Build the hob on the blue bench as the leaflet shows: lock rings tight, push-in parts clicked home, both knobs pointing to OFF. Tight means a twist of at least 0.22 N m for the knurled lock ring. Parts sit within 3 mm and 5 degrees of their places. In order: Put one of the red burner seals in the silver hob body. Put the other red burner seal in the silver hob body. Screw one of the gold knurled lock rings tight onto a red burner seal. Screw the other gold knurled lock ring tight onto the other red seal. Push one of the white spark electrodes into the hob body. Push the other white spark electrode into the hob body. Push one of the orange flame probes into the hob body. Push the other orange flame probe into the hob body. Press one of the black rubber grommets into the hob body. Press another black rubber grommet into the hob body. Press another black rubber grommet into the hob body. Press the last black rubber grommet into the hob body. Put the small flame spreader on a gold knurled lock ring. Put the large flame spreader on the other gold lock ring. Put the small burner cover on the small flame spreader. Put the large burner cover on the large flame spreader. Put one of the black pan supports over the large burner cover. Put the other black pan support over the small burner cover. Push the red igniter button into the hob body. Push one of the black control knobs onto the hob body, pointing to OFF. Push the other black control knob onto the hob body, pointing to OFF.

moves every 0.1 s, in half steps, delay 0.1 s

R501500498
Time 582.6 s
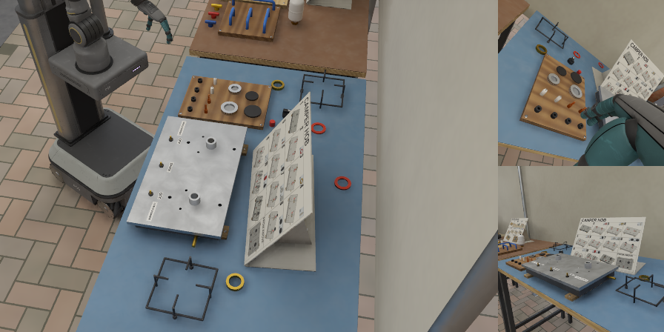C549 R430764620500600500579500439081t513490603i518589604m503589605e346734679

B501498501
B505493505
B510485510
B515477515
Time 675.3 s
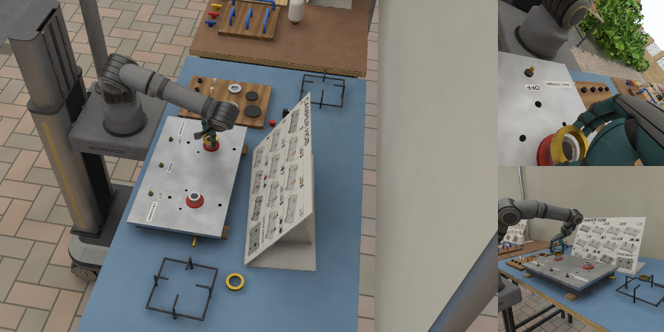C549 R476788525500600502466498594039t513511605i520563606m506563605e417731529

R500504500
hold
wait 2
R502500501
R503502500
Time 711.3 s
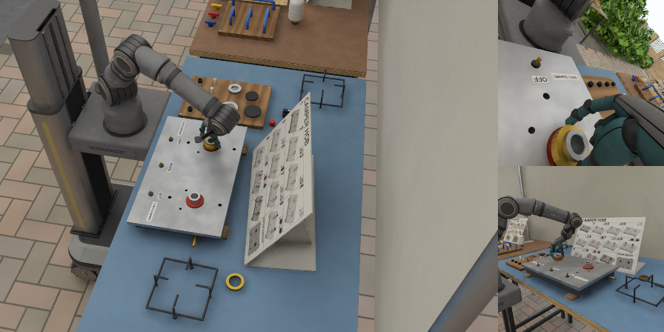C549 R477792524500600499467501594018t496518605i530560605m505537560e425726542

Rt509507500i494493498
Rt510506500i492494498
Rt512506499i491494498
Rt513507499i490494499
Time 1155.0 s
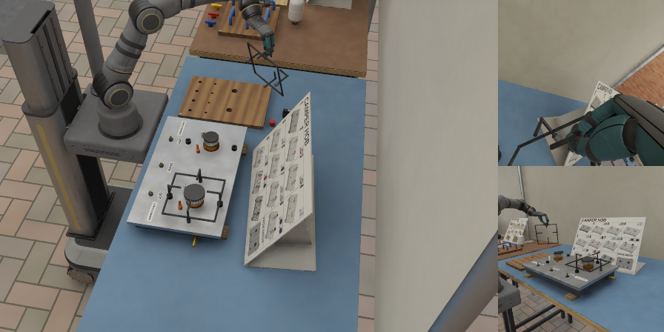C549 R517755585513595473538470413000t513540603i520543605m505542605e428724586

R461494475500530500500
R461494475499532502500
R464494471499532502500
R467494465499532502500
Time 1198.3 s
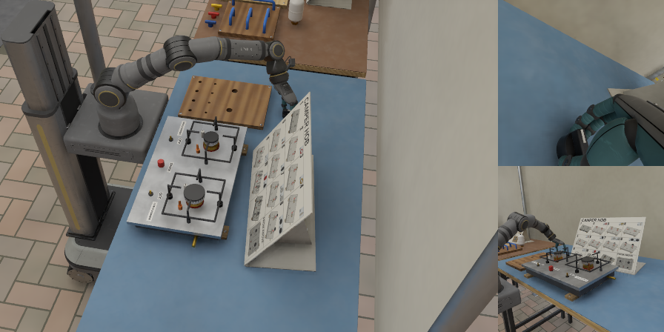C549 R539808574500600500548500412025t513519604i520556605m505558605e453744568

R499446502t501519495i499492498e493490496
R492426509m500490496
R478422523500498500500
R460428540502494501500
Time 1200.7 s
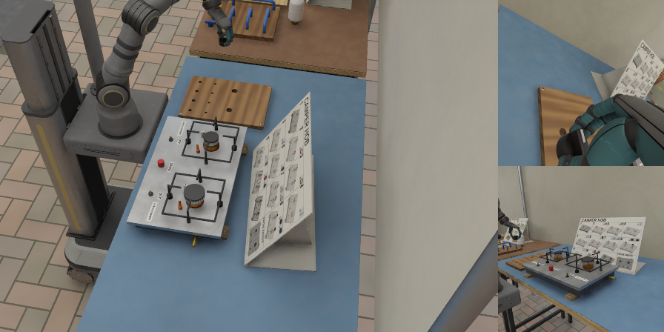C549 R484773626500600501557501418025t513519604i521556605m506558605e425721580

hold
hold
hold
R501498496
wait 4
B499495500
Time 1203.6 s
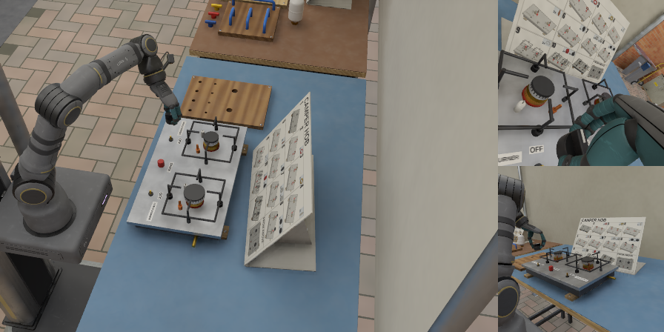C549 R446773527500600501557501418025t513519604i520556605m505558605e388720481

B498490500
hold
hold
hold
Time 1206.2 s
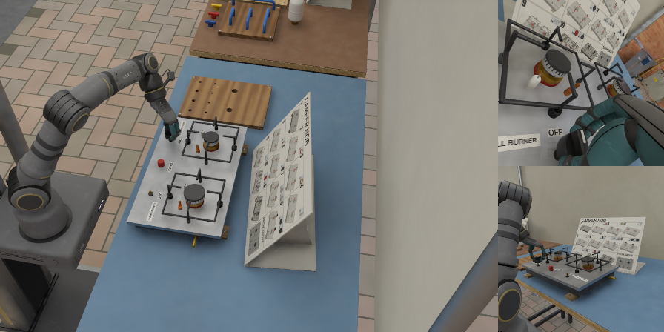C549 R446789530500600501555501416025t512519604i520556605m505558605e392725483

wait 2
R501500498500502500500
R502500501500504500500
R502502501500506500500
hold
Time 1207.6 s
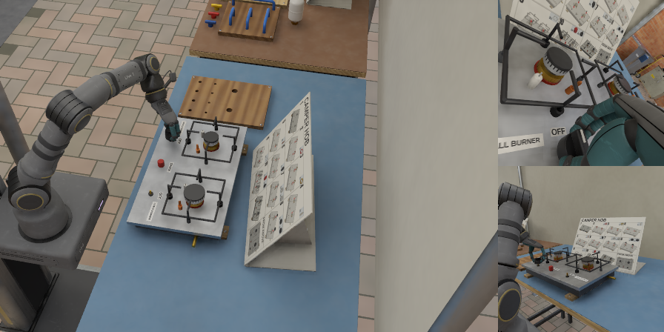C549 R446790530500600501552501415025t512519604i520555605m505557605e394726484

hold
R501500498
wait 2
R500500497500502500500
R500502497
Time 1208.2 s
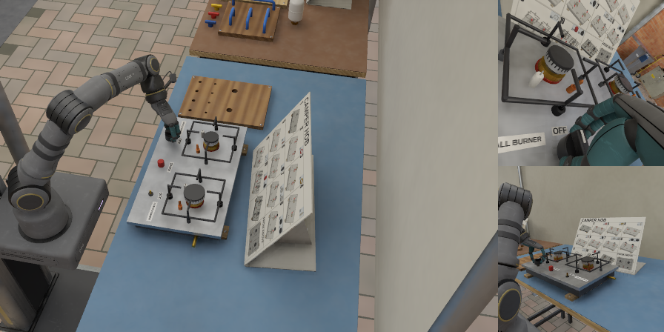C549 R446791530500600501552501415025t512519604i520555605m505557605e394726484

R500502497
R500502497
R498504496
R500506497
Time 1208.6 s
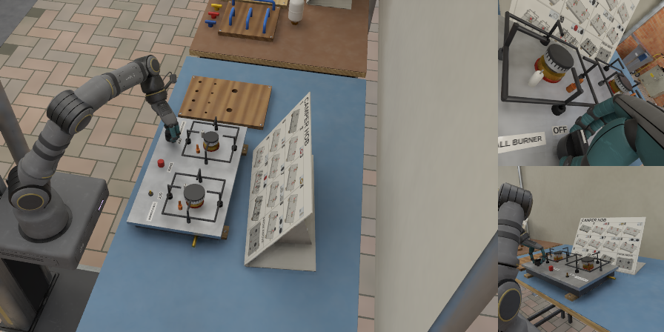C549 R446792530500600501552501414025t512519604i520555605m505557605e394726484

R500506497
R500506497
R500504497t503519494i499493498
R500506497
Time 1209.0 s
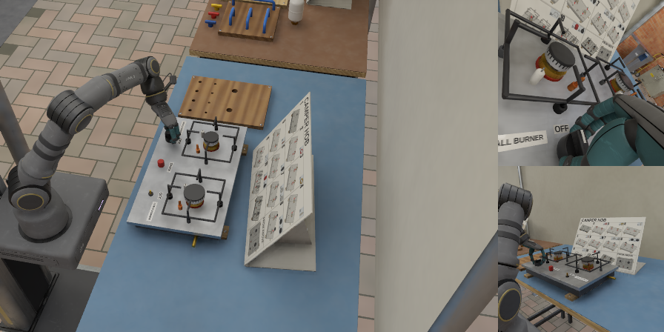C549 R446793530500600501552501414025t512519604i520555605m505557605e394726484

R500498497
hold
hold
hold
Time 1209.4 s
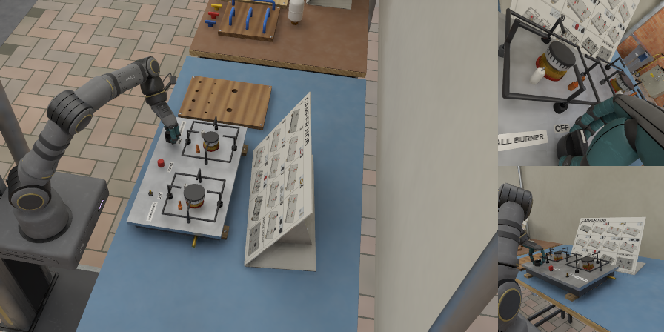C549 R446793530500600501552501414025t513519604i520555605m505557605e394726484

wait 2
R501498496
R501502496
R501504496
R500508497
R500510497
R500508497
R500506497
hold
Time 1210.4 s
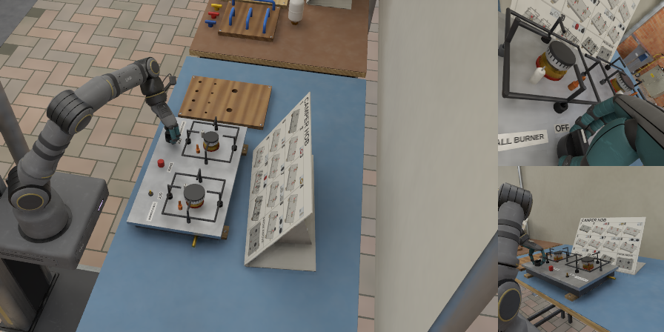C549 R446793530500600501552501414024t513519604i520555605m505557605e394726484

hold
hold
hold
Rt501519495
hold
hold
R500502497
R500500497
R500498497
R500496497
hold
R500494497
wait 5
R500496497
R500498497t500515497i499495499m500492497
Rt500505499i500498500m500497499
Rt500499500i500501500m500501500
Rt500499500i500501500
Rt500499500i500502500m500502500
Rt500498500i500503500m500502500
Rt500495500i500508500m500506500
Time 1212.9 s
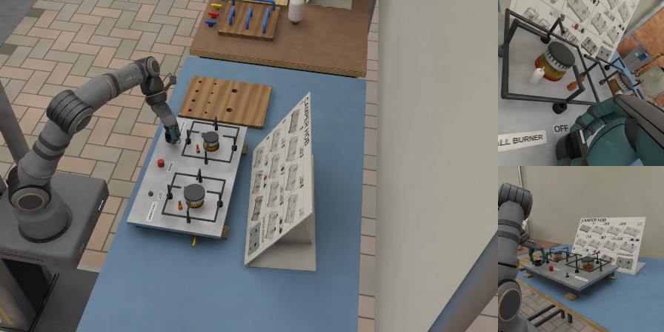C549 R446792530500600501552501414031t513515604i520559605m505560605e394726484

Rt500490500i500511500m500510500
Rt500494500
Rt500497500
Ri500502500
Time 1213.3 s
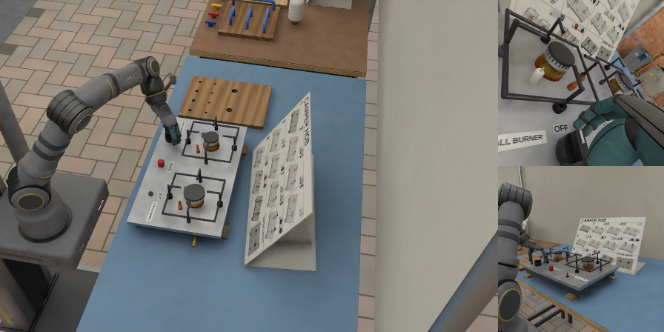C549 R446792530500600501552501414048t512509604i520569605m505569605e394726484

hold
Ri500501500
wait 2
R501488498
R501472498
R501448498
R501428496
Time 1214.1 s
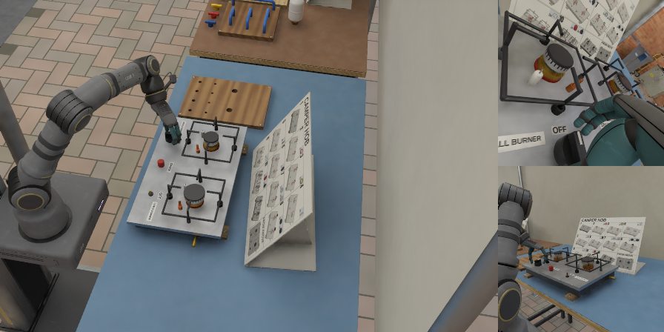C549 R446790530500600501552501414048t512509604i520569605m505569605e393725484

R502420488
R499424479500502500500
R496442458500508500500
R494462435500514500500i500501500m500501500
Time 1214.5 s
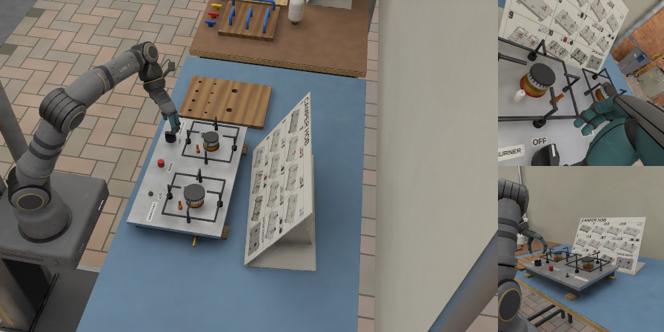C549 R446776528500600501551501414048t513509604i520569605m505569605e388722481

R490482414499518502500
R489492403499518502500
R490498399500518500500
R490498399500518500500t500499500
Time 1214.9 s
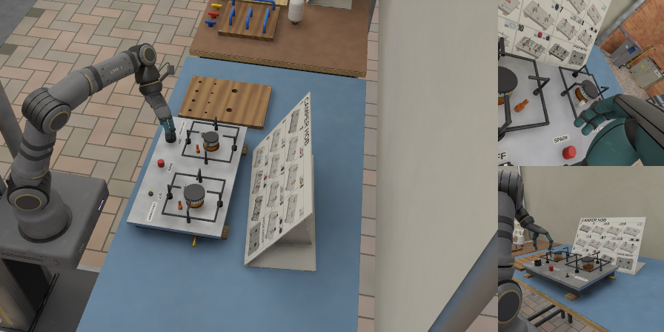C549 R444773513500600501542501409049t513509604i520570605m505570605e379717475

R490498399500518500500
R490496396499518502500i500501500m500501500
R488498397499518502500
R487498399499518502500
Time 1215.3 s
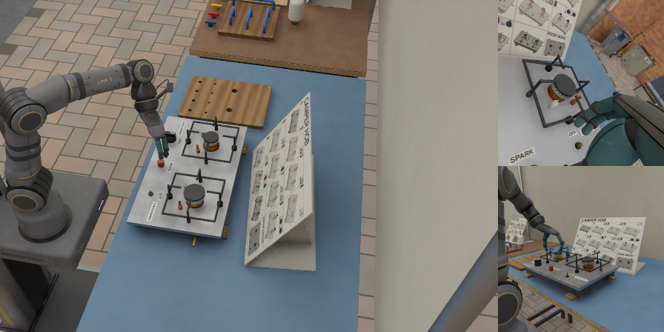C549 R442772494500600501531501405050t512508604i520570605m505570605e367714472

R489500400500518500500
R489498400500518500500t500499500i500501500m500501500
R489500400498518499500
R489500400497518500500
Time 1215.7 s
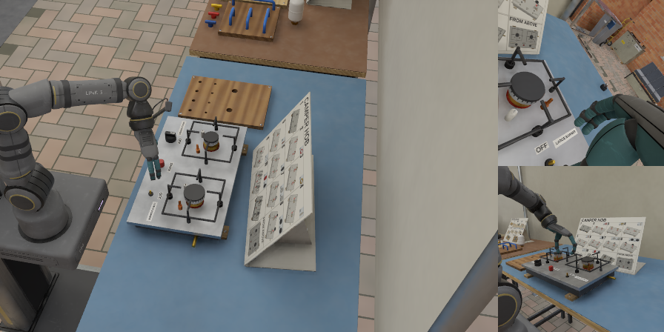C549 R440772476500600501520501402051t512507604i520571605m505571605e359713472

R490502399499518502500
R490500399499518502500t500499500i500501500m500501500
R490500399500518500500
R489498400498518499500
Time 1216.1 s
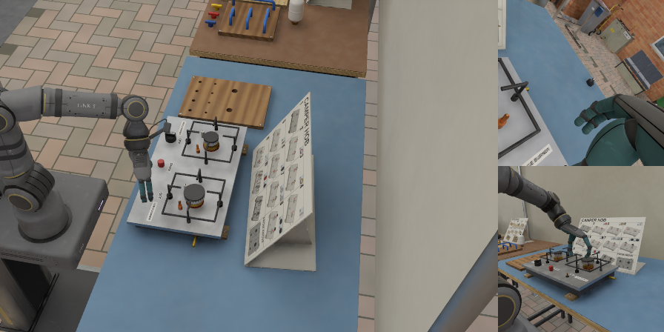C549 R438772458500600501509501400052t512507604i520572605m505572605e356713471

R493500401498518499500
R499504403497520500500
R505510403499520502500
R509514401500522500500
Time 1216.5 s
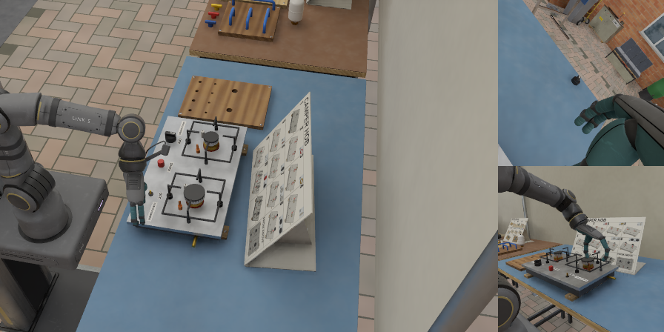C549 R436773440500600501497501400053t512506604i520572605m505572605e358713470

R511514401500522500500
R514514401498522499500
R514516401498522499500
R514518401498522499500
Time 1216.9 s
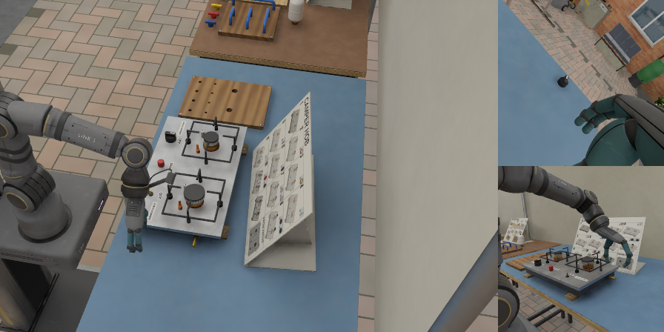C549 R438775422500600501483501401053t512506604i520572605m505572605e367714465

R514516401500522500500
R514514401500522500500
R510514402500522500500
R507514403498522499500
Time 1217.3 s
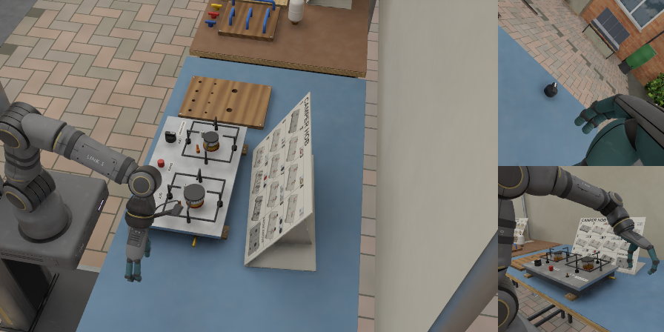C549 R441778404500600501469501405053t512506604i520572605m505572605e377717458

R507516403498522499500e547526448
R510516402498522499500
R510518402498522499500
R509520407497520500500
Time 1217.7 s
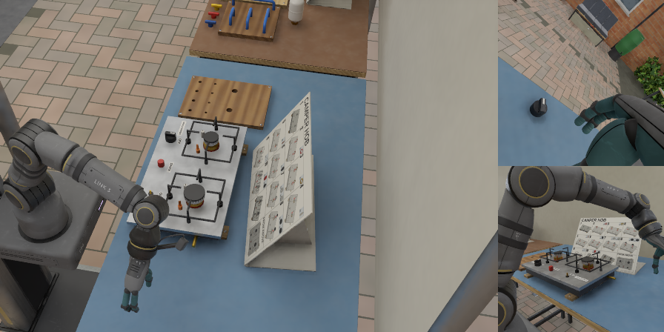C549 R442781386500600501456501410053t512506604i520572605m505572605e386722448

R510532415497516500500
R508548424500510500500
R507566438500506500500
R505578450
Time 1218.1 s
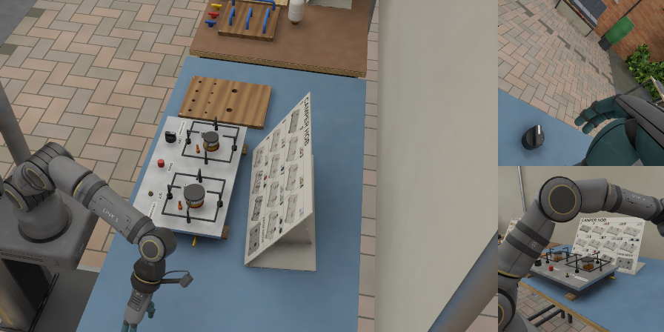C549 R444788371500600501447501415053t512506604i520572605m505572605e394731439

R505584468
R502582481
R502566494
R501546498
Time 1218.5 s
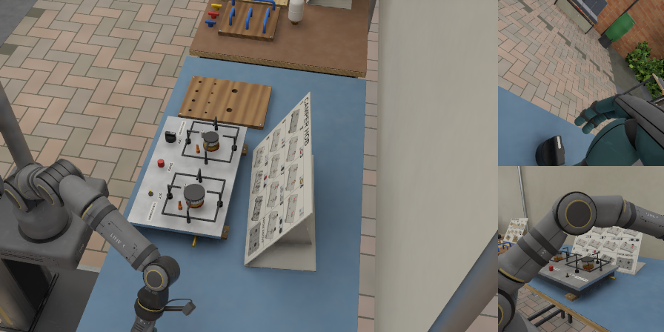C549 R445803365500600501446500416053t512506604i520572605m505572605e398737436

R502524501
hold
hold
hold
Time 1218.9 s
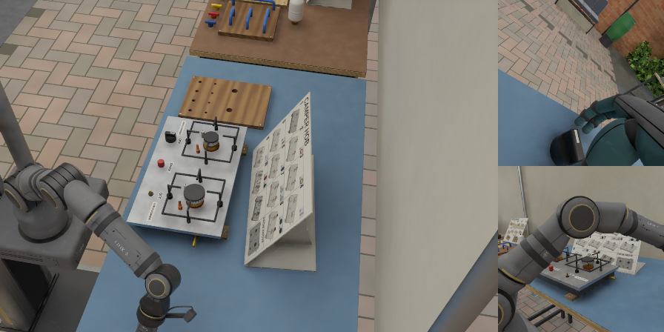C549 R445807365500600501447500415053t512506604i520572605m505572605e399737435

hold
hold
hold
R499500502
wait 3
R504500501t500503500i500497500m500497500
R507502501t500504500i500498500m500498500
R509502502t501510500i499495500m500496500
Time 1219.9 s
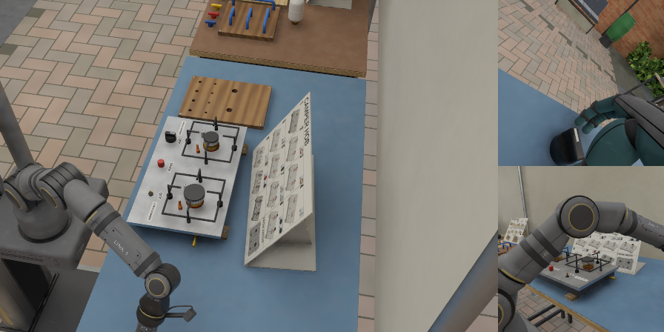C549 R445808365500600501447500415050t513508604i520571605m505571605e399737435

R507502501t500503500i500497500
Rt500506500i500496500m500496500
Rt500498500i500499500m500499500
Rt500498500
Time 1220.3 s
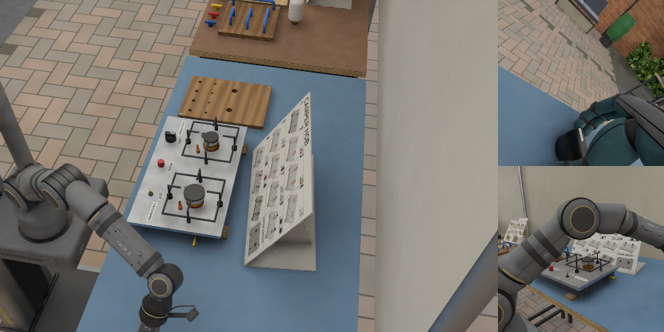C549 R446808365500600501447500415041t513514605i520567605m505567605e399738435

Rt500504500i500495500m500495500
R500500500t500504500
Rt500505500i500495500
Rt500504500i500494500m500495500
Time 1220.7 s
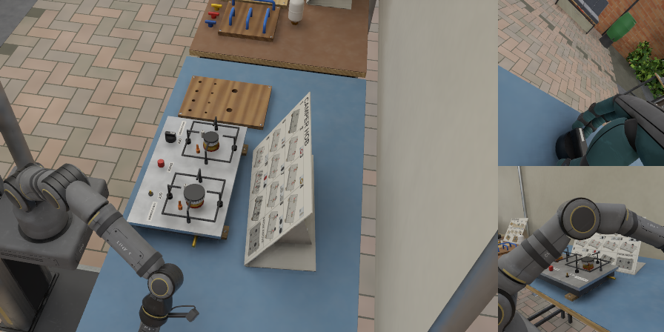C549 R446808365500600501447500415033t513516605i520562605m505563605e399738435

Rt500504500i500495500m500495500
Rt500504500i500494500m500495500
Rt500503499i500498499m500499499
Rt500511498i499496499m500497499
